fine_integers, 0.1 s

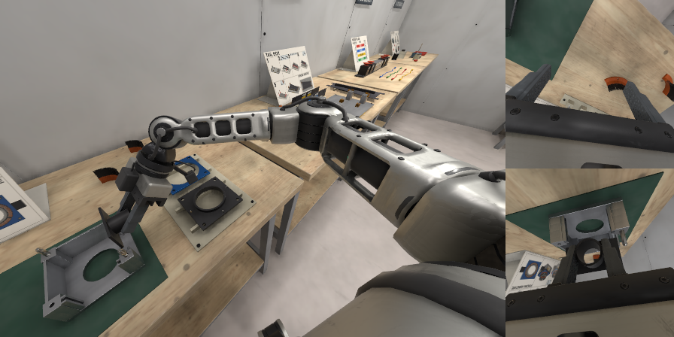R 403 128 88, -24 67 -71, -94 -34 0, 35. L 267 447 181, 0 0 -100, -64 77 0, 110. Base. Head -25 42. Camera 116 -35 406, 68 -31 -67, -42 -91 0
40254,12759,8804,-20915,14660,8615,3499,26715,44730,18093,-10751,29516,30,11000,0,0,0,-4301,7303

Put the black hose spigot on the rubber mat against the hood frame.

40428,12899,8504,-20916,14648,8606,2,26715,44718,18098,-10746,29519,30,11000,-6,-3,1,-4301,7303
